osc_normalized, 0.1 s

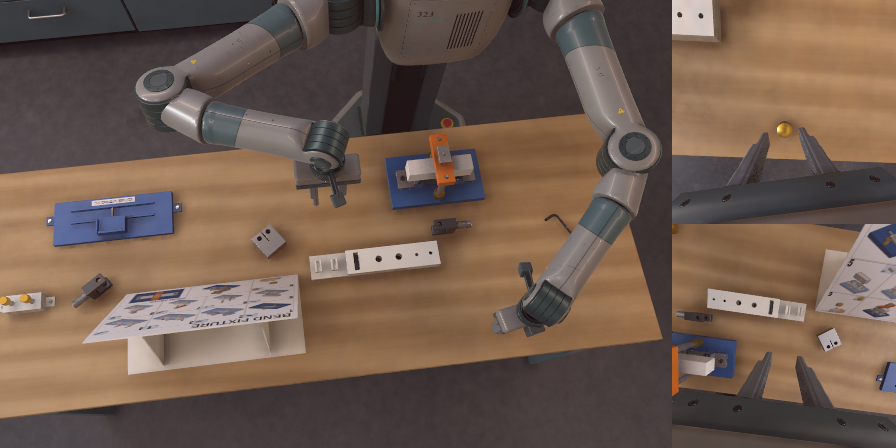R 463 -307 216, 0 0 -100, -1 -100 0, 44. L 763 82 53, 0 1 -100, -19 98 1, 54. Base. Camera 927 -348 1413, -32 4 -95, 12 99 0

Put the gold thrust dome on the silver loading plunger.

[0.000, 0.000, 0.000, 0.000, 0.000, 0.000, 0.32, -0.002, 0.001, -0.022, -0.007, -0.006, 0.000, 0.16, 0.000, 0.000, 0.000]
